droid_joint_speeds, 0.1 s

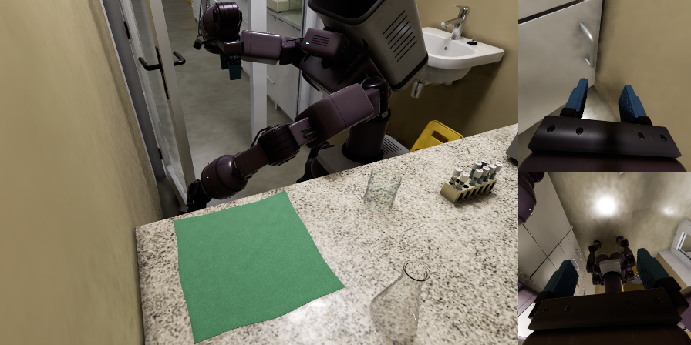R joints 137 52 -51 106 -73 115 -90, 646 -38 1078, 0 0 -100, 0 -100 0, 94. L joints 126 45 -122 66 49 -64 125, 935 276 656, 55 58 -60, 73 -69 0, 51. Torso joints 41. Camera 920 974 1468, -27 -73 -63, -93 36 -2

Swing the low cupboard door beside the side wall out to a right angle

[0.06, 0.01, 0.03, 0.03, 0.04, 0.02, 0.05, 0.00, -0.19, -0.08, -0.06, -0.36, -0.02, 0.16, 0.06, 0.43, -0.010]
